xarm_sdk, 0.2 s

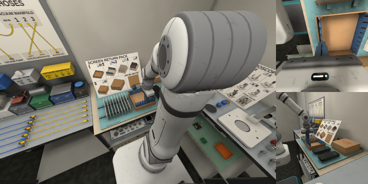R 360 -97 96, 0 0 -100, 100 0 0, 2. Base. Head -23 46. Camera -3 119 612, 64 -27 -72, -39 -92 0
arm.set_servo_cartesian([360.0, -97.4, 95.7, -179.9, -0.1, 90.1])
arm.set_gripper_position(18)
base.move(0.0, 0.0, 0.0)
head.move(-22.9, 46.4)

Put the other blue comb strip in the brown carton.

arm.set_servo_cartesian([360.1, -97.4, 84.6, -179.9, 0.1, 90.3])
arm.set_gripper_position(2)
